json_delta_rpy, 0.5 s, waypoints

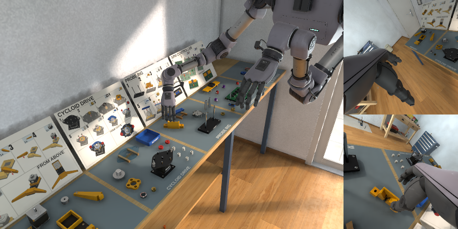R 421 -460 86, 0 1 -100, 61 80 0, 61, tips 15 8 124, 24 84 126, 5 85 125, -14 85 122, -35 81 111. L 510 96 453, 0 1 -100, -100 0 0, 96, tips 15 12 123, 26 -105 124, 5 -106 125, -16 -106 122, -40 -102 103. Base. Camera 1237 589 911, -52 -67 -52, -78 63 -3

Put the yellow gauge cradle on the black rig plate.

{"right": {"position": {"x": 0.1, "y": -0.9, "z": -8.7}, "rotation": {"roll": -0.5, "pitch": -0.1, "yaw": 0.0}, "grip": 0.28, "thumb": {"thumb_x": 0.0, "thumb_y": 18.1, "thumb_z": 0.0}, "index": {"index_x": -1.9, "index_y": -16.0, "index_z": 0.0}, "middle": {"middle_x": 0.0, "middle_y": -15.9, "middle_z": 0.1}, "ring": {"ring_x": 1.0, "ring_y": -15.6, "ring_z": 0.1}, "little": {"little_x": 1.9, "little_y": -8.4, "little_z": -1.9}}, "left": {"position": {"x": 0.0, "y": 0.0, "z": -0.1}}, "base": {"forward": -0.2, "left": -0.2, "turn_left": 0.0}}
